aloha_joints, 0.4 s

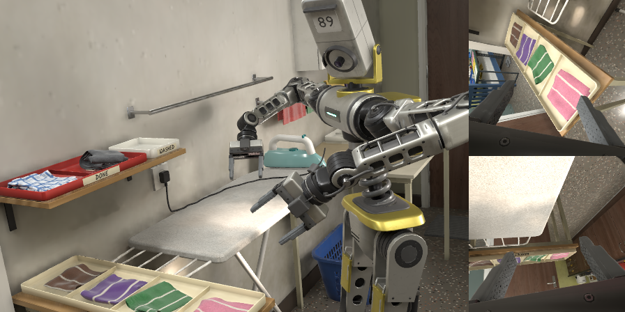R joints 57 96 -73 129 119 -43 -55, 335 -238 1035, 24 66 -71, -94 34 0, 85. L joints 52 110 -68 129 116 -20 -115, 393 340 1081, 68 -42 -59, -55 23 -80, 85. Torso joints 489. Base. Camera 629 1426 1513, -15 -96 -24, -98 18 -10
[0.906, 1.912, -1.195, 2.244, 2.022, -0.343, -2.010, 0.77, 1.000, 1.669, -1.267, 2.255, 2.078, -0.756, -0.960, 0.77, 0.489, 0.000, 0.000, 0.000]

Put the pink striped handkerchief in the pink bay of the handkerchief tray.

done
